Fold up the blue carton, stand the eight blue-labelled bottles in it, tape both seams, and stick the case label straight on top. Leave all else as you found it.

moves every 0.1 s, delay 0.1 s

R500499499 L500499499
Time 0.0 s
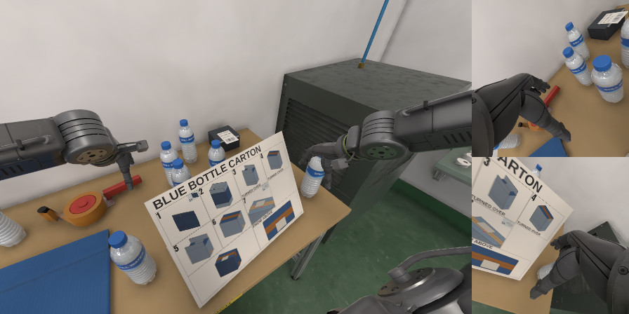C541 R552594341500600500460500592080t513490603i518589604m503590605r489590602l476588586e597504272 L429590337500600500540500408081t513510603i518411604m503410605r489410602l476412586e391533257 E476540

E509501
E532505
E566511
E599516
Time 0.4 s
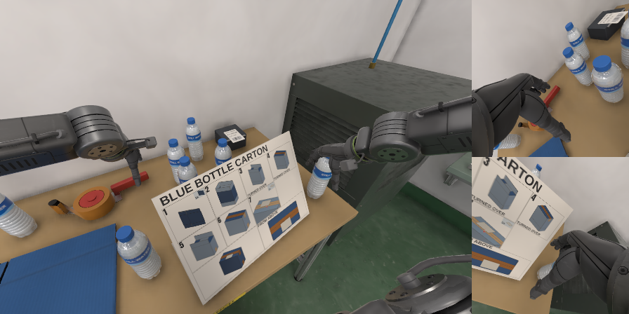C541 R560593338500600500466500594080t513490603i518589604m503590605r489590602l476588586e600504265 L437589342500600500534500406081t513510603i518411604m503410605r489410602l476412586e394533264 E480540

E625521
E638523
E637522
E620519
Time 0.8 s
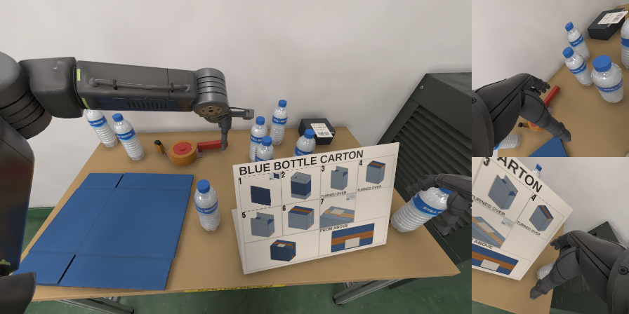C546 R606591294500600500517500599080t513490603i518589604m503590605r489590602l476588586e605502211 L501587358500600500483500401081t513510603i518411604m503410605r489410602l476412586e425531312 E509545

E591515
E554509
hold
hold
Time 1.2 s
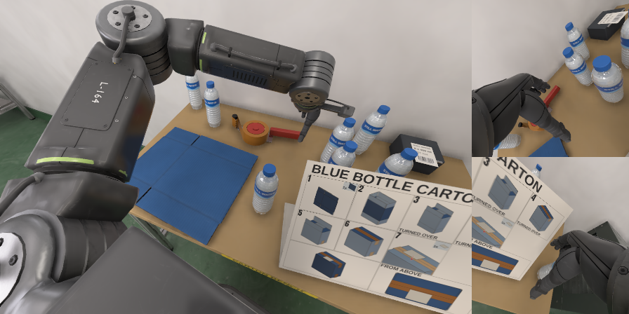C550 R622590250500600500552500586080t513490603i518589604m503590605r489590602l476588586e591501174 L548586349500600500448500414081t513510603i518411604m503410605r489410602l476412586e461530334 E531549

hold
hold
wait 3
R498494500e501496500 L498494500e500495500
R498486500e501487500 L498486500e500487500
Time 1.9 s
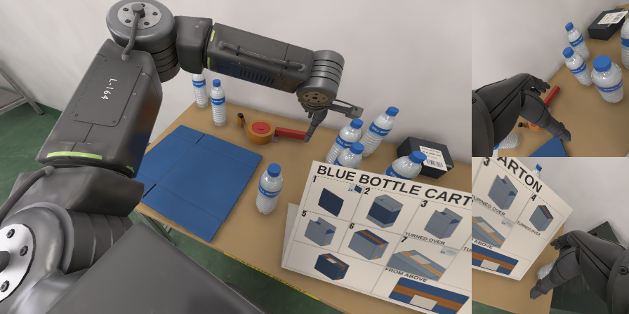C550 R622590248500600500553500585080t513490603i518589604m503590605r489590602l476588586e590501172 L550586348500600500447500415081t513510603i518411604m503410605r489410602l476412586e462530334 E532549

R498476499e499477501 L498476500e500479500
R499468499e496469503 L499469499e500473500
R499467499e497468503 L499468499e500472500
R499468500e498469503 L499468499e500472500
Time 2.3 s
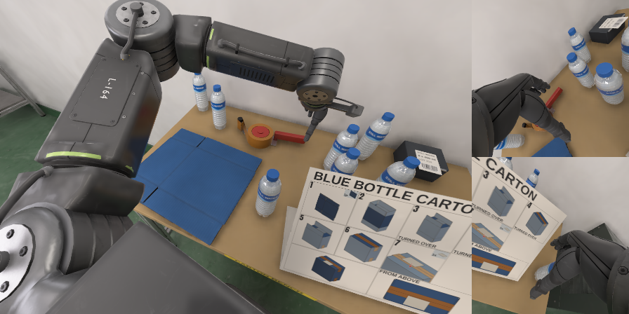C550 R622589248500600500553500585080t513490603i518589604m503590605r489590602l476588586e589501172 L550585348500600500447500415081t513510603i518411604m503410605r489410602l476412586e462530334 E532549

R499472499e501472501 L499472500e500473500
R499473499e502474501 L499473500e501473500
R499476499e505477499 L499477500e501474501
R499483499e507484498 L499483499e501480501
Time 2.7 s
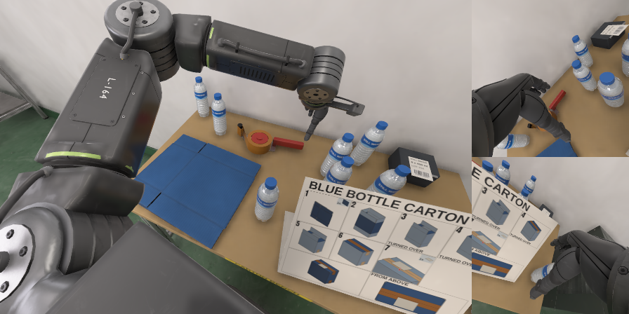C550 R622589248500600500553500585080t513490603i518589604m503590605r489590602l476588586e588501173 L550585348500600500447500415081t513510603i518411604m503410605r489410602l476412586e462530334 E532549

hold
R499497500
hold
hold
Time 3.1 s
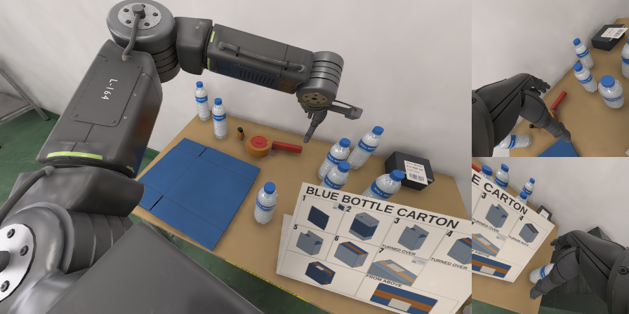C550 R622591248500600500553500585080t513490603i518589604m503590605r489590602l476588586e590501172 L550587348500600500447500415081t513510603i518411604m503410605r489410602l476412586e462530334 E532549

hold
hold
B499502500
B498507499
B495515498
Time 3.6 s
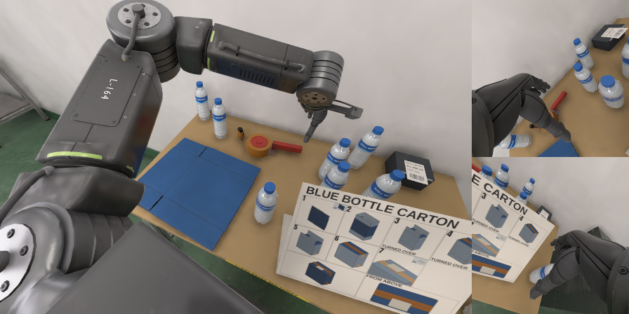C550 R622591248500600500553500585080t513490603i518589604m503590605r489590602l476588586e590501172 L550586348500600500447500415081t513510603i518411604m503410605r489410602l476412586e462530334 E532549

B493524497
B490531496
B488538494
B486544493
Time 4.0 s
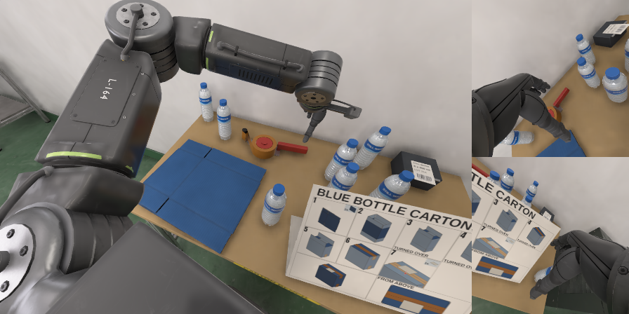C550 R622590248500600500553500585080t513490603i518589604m503590605r489590602l476588586e589501172 L550586348500600500447500415081t513510603i518411604m503410605r489410602l476412586e461530335 E532549

B485550493
B483555493
B482560492
B481564491
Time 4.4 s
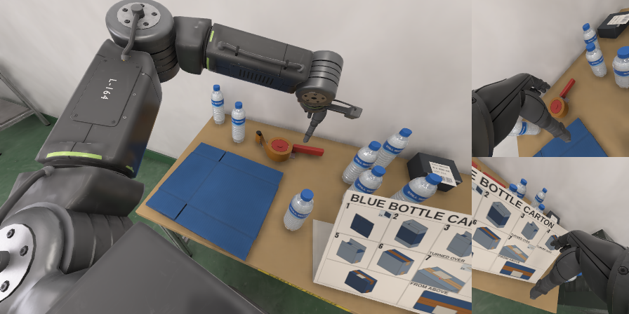C550 R622591248499600500553500585080t513490603i518589604m503590605r489590602l476588586e589501172 L550586348500600500447500415081t513510603i518411604m503410605r489410602l476412586e461530335 E532549

B480567490
B479569490
B478570490
B478570491
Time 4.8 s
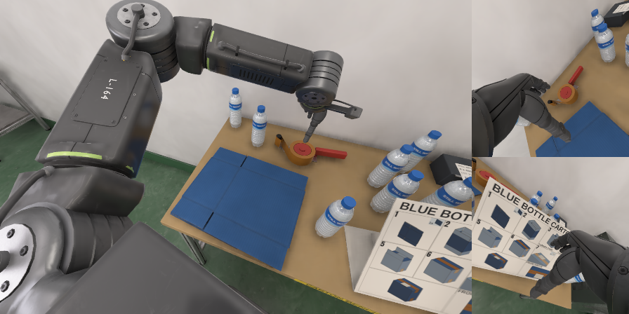C550 R622590248500600500553500585080t513490603i518589604m503590605r489590602l476588586e590501172 L550586348500600500447500415081t513510603i518411604m503410605r489410602l476412586e462530334 E532549

B479569491
B480567491
B480565491
B481562491
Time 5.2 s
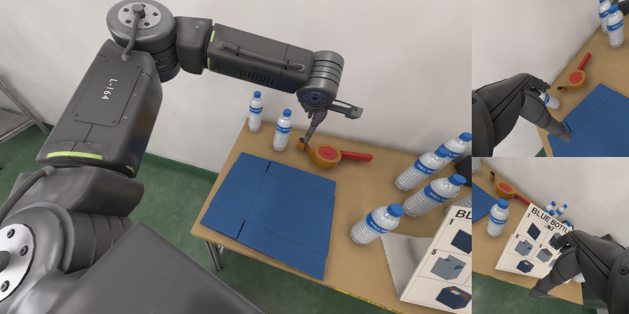C550 R623590248500600500553500585080t513490603i518589604m503590605r489590602l476588586e591501172 L550586348500600500447500415081t513510603i518411604m503410605r489410602l476412586e463530334 E532549

B482558491
B484553492
B485547494
B487540495
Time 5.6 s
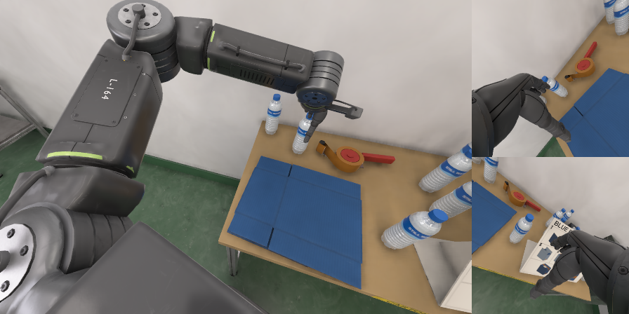C550 R623590248500600500553500585080t513490603i518589604m503590605r489590602l476588586e591501172 L551586348500600500447500415081t513510603i518411604m503410605r489410602l476412586e463530334 E532549

B489534495
R501500498 B492527496
B494519497
B497511499
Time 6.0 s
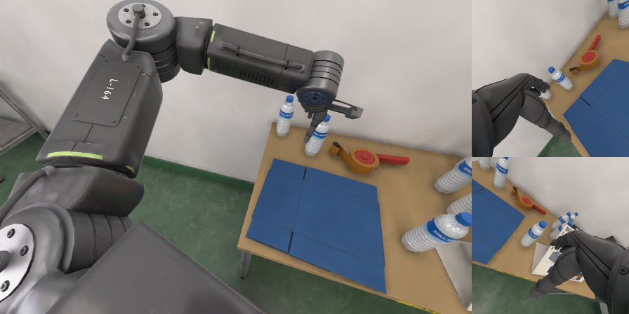C550 R623590248500600500553500585080t513490603i518589604m503590605r489590602l476588586e591501172 L551586348500600500447500415081t513510603i518411604m503410605r489410602l476412586e463530334 E532549

hold
hold
hold
hold
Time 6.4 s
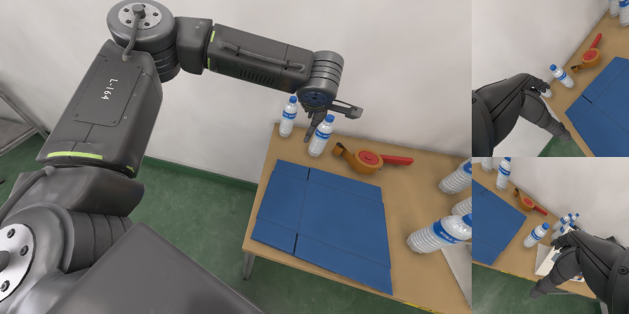C550 R622590248500600500553500585080t513490603i518589604m503590605r489590602l476588586e590501172 L550586348500600500447500415081t513510603i518411604m503410605r489410602l476412586e463530334 E532549

hold
hold
hold
hold
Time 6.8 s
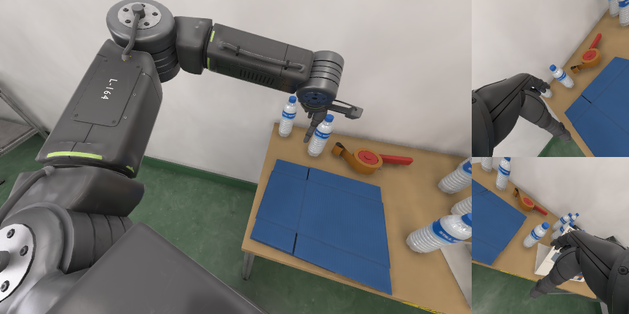C550 R622590248500600500553500585080t513490603i518589604m503590605r489590602l476588586e590501172 L550586348500600500447500415081t513510603i518411604m503410605r489410602l476412586e463530334 E532549

hold
E496501
E478505
E447512
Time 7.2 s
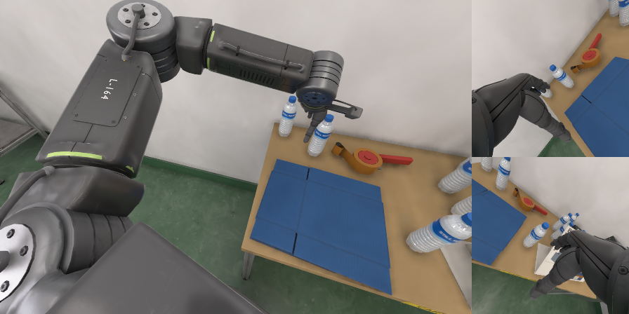C550 R622590248500600500553500585080t513490603i518589604m503590605r489590602l476588586e590501172 L550586348500600500447500415081t513510603i518411604m503410605r489410602l476412586e462530334 E532549

E412519
E384526
E370529
E372528
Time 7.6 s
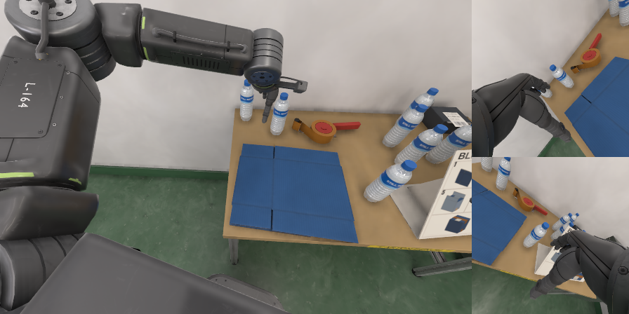C554 R611589285500600500526500597080t513490603i518589604m503590605r489590602l476588586e603500203 L513585359500600500474500403081t513510603i518411604m503410605r489410602l476412586e433528320 E515553

E390524
E423517
hold
hold
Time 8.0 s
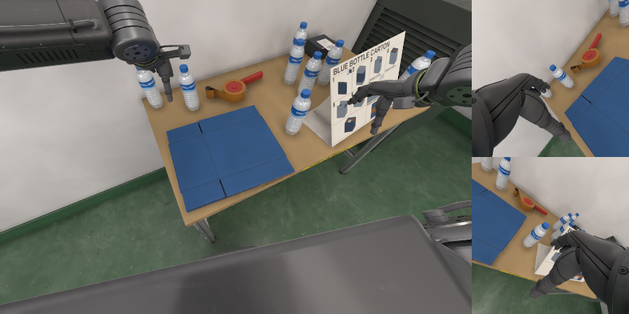C560 R572587333500600500477500597080t513490603i518589604m503590605r489590602l476588586e604498257 L451583352500600500523500403081t513510603i518411604m503410605r489410602l476412586e398526280 E487559

hold
hold
hold
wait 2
R500500498
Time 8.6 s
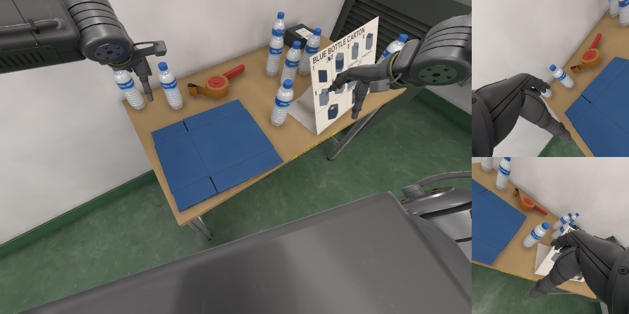C561 R566587338500600500471500596080t513490603i518589604m503590605r489590602l476588586e602497264 L443583349500600500529500404081t513510603i518411604m503410605r489410602l476412586e396526274 E483560

R503503498500501500500
R508510496499502500500
R515520494499503499500
R520531491498504499500
R522541488498505499500
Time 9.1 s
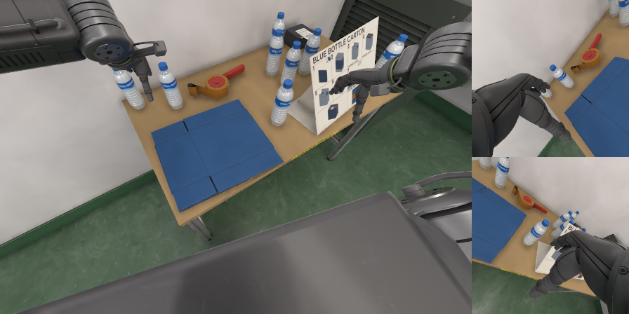C561 R568590337500600499473501596080t513490603i518589604m503590605r489590602l476588586e604500264 L443583349500600500529500404081t513510603i518411604m503410605r489410602l476412586e396526274 E483560

R520551486498506499500e530546504
R514560484498505498500e531555506
R505566483500504498500e528562511
R492569483502501499500
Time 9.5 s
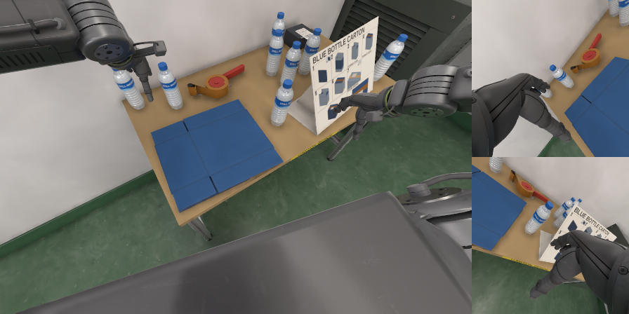C561 R575605333500600496479504598080t513490603i518589604m503590605r489590602l476588586e613513264 L443583349500600500529500404081t513510603i518411604m503410605r489410602l476412586e395526274 E483560

R476568483505498501500
R460564484508495503500
R446556484511493505500
R434545485513490508500
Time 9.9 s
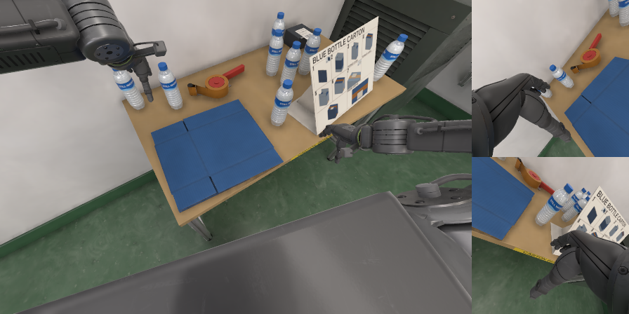C561 R570628328500600500478500598080t513490603i518589604m503590605r489590602l476588586e620536269 L443583349500600500529500404081t513510603i518411604m503410605r489410602l476412586e395526274 E483560

R426532484515488512500
R423520482516487514500e485557530
R425509480516487516500
R431500480515487516500
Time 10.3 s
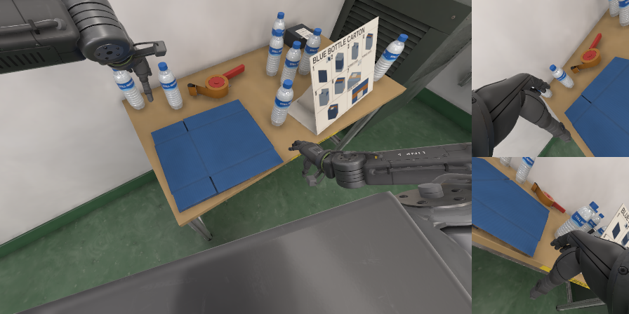C561 R547641324488598515468482593080t513490603i518589604m503590605r489590602l476588586e618558278 L443583349500600500529500404081t513510603i518411604m503410605r489410602l476412586e396526274 E483560

R440496479512487515500e482531523
R453494481509489513500e484522519
R467494486506492510500e487514515
R481495491
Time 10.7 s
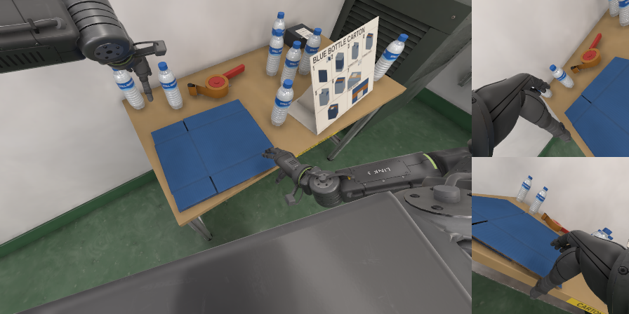C561 R526641318469591526460463584080t513490603i518589604m503590605r489590602l476588586e613570286 L443583349500600500529500404081t513510603i518411604m503410605r489410602l476412586e396526274 E483560

R491497495501498503500
hold
hold
R500500499
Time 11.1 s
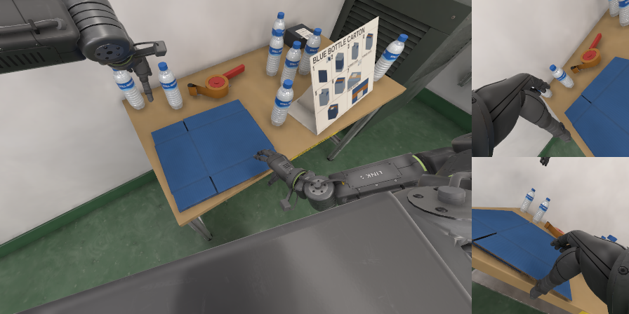C561 R521640316463589527459458581080t513490603i518589604m503590605r489590602l476588586e611572288 L443583349500600500529500404081t513510603i518411604m503410605r489410602l476412586e396526274 E483560

hold
Rt500502501i500498501m500497500r500497500l500498501 L501501499500501500500t500498501i500502501m500503500r500503500l500502501
R500500499t500508501i500492501m500492500r500492500l500494503 L507511499500504500500t500492501i500508501m500508500r500508500l500506503
R500501499t500511501i500488501m500488500r500488500l500492504 L515523499500508500500t500489501i500512501m500512500r500512500l500508504
R500503499t500512500i500488500m500488500r500488500 L525539499500514500500t500488500i500512500m500512500r500512500
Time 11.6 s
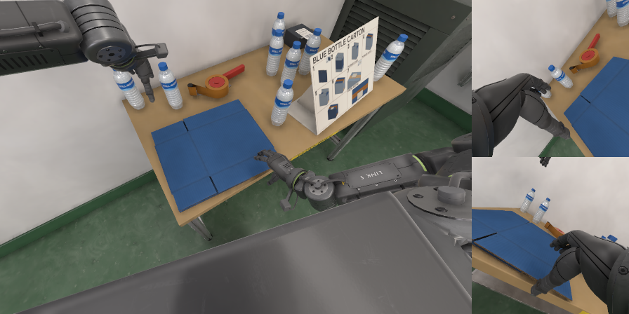C561 R521640316463589527459458581076t513495604i518583606m503584605r490584602l476584588e611572289 L444585349500600500527500404076t513505604i518417606m503416605r490416602l476416588e396527274 E483560

R499504499t500512500i500489500m500488500r500488500l501494503 L533551499500518500500t500489500i500511500m500512500r500512500l501506503
R499504499501500500500t500512500i500489500m500488500r500488500l501491502 L539560499500521500500t500488500i500511500m500512500r500512500l501509502e513531520
R499504499t500514500i500489500m500488500r500488500l500490502 L542565498501523499500t500486500i500511500m500512500r500512500l500510502e518533522
R500504499t500505500i500499500m500499500r500495500l500491500 L543567498501524499500t500488500i500511500m500512500r500512500l500512500
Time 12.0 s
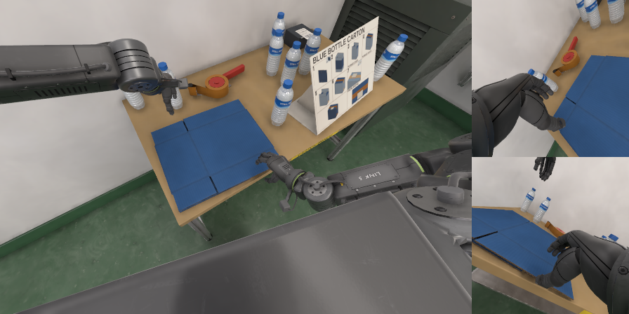C561 R521641316463589527459458581045t513510605i518568606m503568605r490568602l477573592e610572289 L455601349499600499507499400045t513490605i518432606m503432605r490432602l477427592e399535279 E483560

R500505498t501516497i500493499m500497499r500496500l499493499 L544568498501524499500t500490500i500510500m500511500
R500505498t500501500i500496500m500496500r500497500l500503498 L544568498500524499500t500497500i500506500m500505500r500505500
R500505498t500504500i500496500m500497500l500500499 L544567499501524499500t500497500i500504500m500503500r500503500l499502499e531544519
R500504499t501516496i500489498m500493499l500497500 L542564498501523499500t500498499i500503499l500505500e532543516
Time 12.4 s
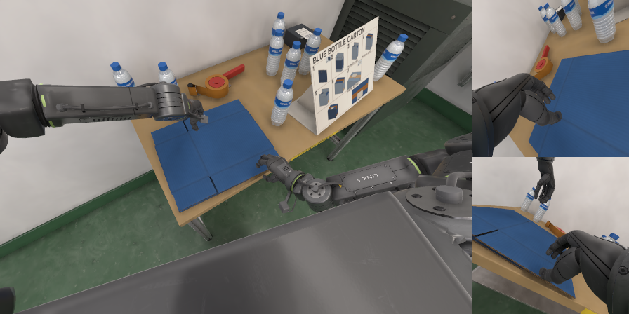C561 R521643316463589528459458581029t513520604i518561605m503563605r490562602l477567592e610573289 L470624349500600499480499402024t513480605i518443606m503443605r490442602l477437592e406547287 E483560

R500504499t500501500i500499500m500499500 L538559498501521500500t501488497i500507498m500504499l500505500e529547510
R499503499t499494501m500499500 L532550498501518500500t500498500i500501500m500501500r500501500e525543506
R499502499t499489502i500505501 L525539499501514499500t500493498i500503499m500502499
L515524499t499504501i500497501m500499500
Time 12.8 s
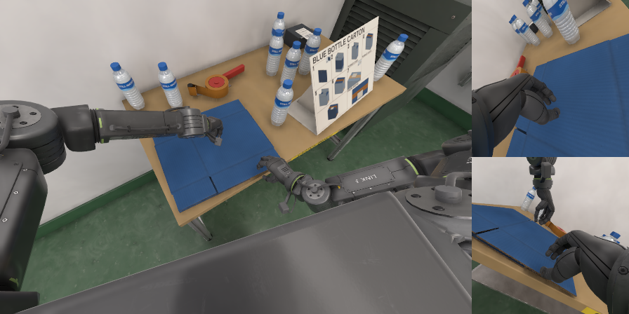C561 R521644316463589528459458581025t513522604i518559605m503560605r490561602l477563592e609574289 L482643349499600499458499409014t513474603i518447605m503446605r490444602l477442592e416561291 E483560

L507511499501504499500i500497501
hold
hold
hold
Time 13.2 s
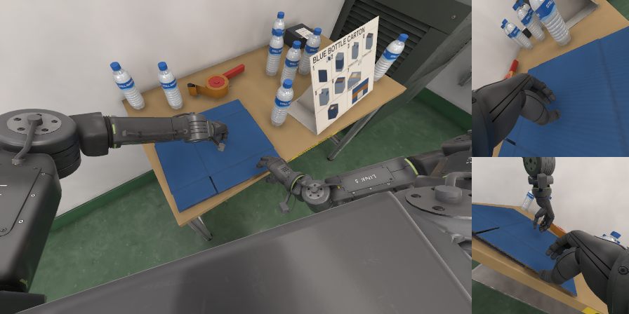C561 R521644316463589528459458581029t512518604i518560605m503560605r490561602l477563592e609574289 L485647349500600500453500412019t512476604i518445606m503445605r490444602l477442592e419566291 E483560

hold
hold
R499499498 L499499498
hold
hold
L499499499
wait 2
R499503500 L499505499
R498507501 L499511499
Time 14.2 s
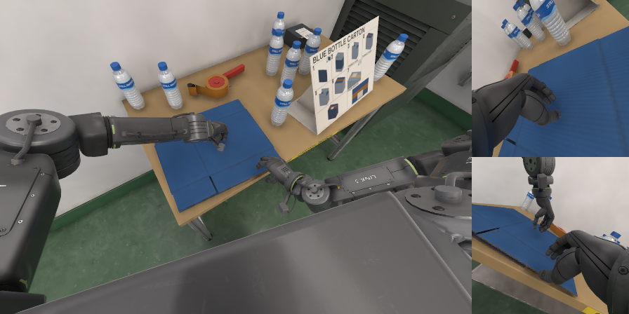C561 R520644316463589528459458581029t512518604i518560605m503560605r490561602l477563592e609574289 L485647349500600500453500412019t512477604i518445606m503445605r490444602l477442592e419566291 E483560

R497511502 L499516498
R497512503 L499517498
R497512503 L499517499
R497511503 L499516499
